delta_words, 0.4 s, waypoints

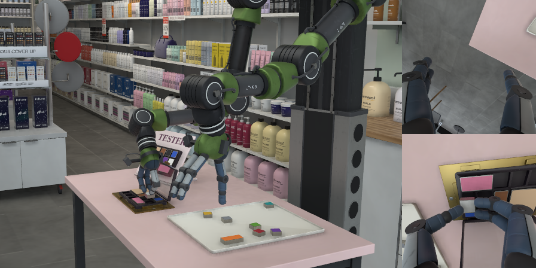R -162 536 1733, 0 100 -1, -45 1 89, 17, tips 0 -17 129, 12 17 130, -12 16 131. L 4 374 1201, -21 95 -21, 68 30 67, 126, tips 0 75 145, 12 -74 147, -12 -74 147. Base. Camera 1439, 0 19 98, 100 -1 0

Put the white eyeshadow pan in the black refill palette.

R left 2 down 8 away 3 tipaway 0 close 15t500505498i500496499m500495498 L right 0 B500500500
